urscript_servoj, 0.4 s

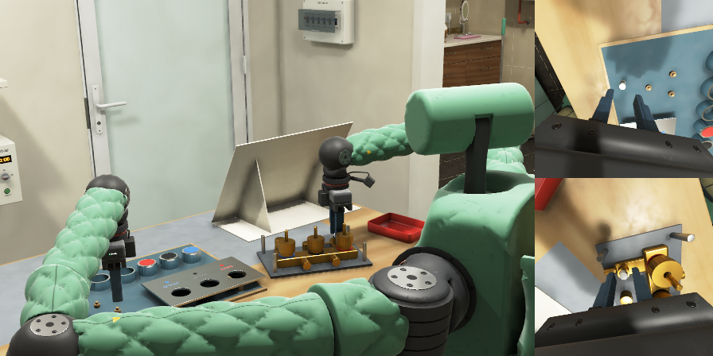R joints 121 72 -113 137 -79 88 -165, 518 -322 58, 0 0 -100, -74 68 0, 29. L joints 96 56 -85 113 97 -97 105, 709 270 88, 0 0 -100, 74 -68 0, 35. Torso joints 502. Camera -335 1214 737, 55 -79 -29, -83 -56 -3
servoj([2.1117, 1.2610, -1.9737, 2.3866, -1.3827, 1.5338, -2.8798]) # right
rq_move(188) # right
servoj([1.6754, 0.9713, -1.4865, 1.9643, 1.6863, -1.7002, 1.8314]) # left
rq_move(173) # left
set_torso([0.502])

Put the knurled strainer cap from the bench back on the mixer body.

servoj([2.1274, 1.2368, -1.9408, 2.3658, -1.3457, 1.5531, -2.8751]) # right
rq_move(160) # right
